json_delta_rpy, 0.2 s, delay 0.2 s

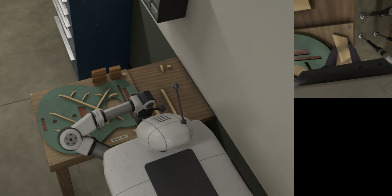R 461 -75 11, 0 -1 -100, -99 -11 0, 34. Base. Camera -342 364 1404, 54 -30 -78, -40 -91 7

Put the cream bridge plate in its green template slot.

{"arm": {"position": {"x": 0.0, "y": 0.2, "z": 5.8}, "grip": 0.01}}
